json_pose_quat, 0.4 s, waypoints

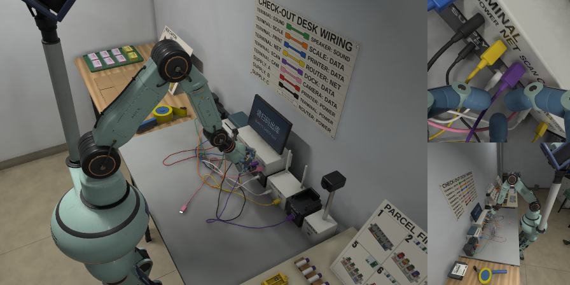R 547 -33 117, 58 -3 -81, 27 -93 23, 16, tips 0 -17 133, 13 7 133, -15 8 133. Base. Camera -78 -919 1112, 36 68 -63, 88 -47 0
{"arm": {"position": [0.547, -0.033, 0.117], "rotation": [0.070, 0.937, 0.168, 0.299], "gripper": 0.016, "thumb": [0.000, -0.017, 0.133], "index": [0.013, 0.007, 0.133], "middle": [-0.015, 0.008, 0.133]}, "base": [0.000, 0.000, 0.000]}

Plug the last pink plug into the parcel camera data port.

{"arm": {"position": [0.513, -0.029, 0.127], "rotation": [0.103, 0.950, 0.074, 0.284], "gripper": 0.024, "thumb": [0.000, -0.020, 0.133], "index": [0.018, 0.010, 0.133], "middle": [-0.018, 0.010, 0.133]}}
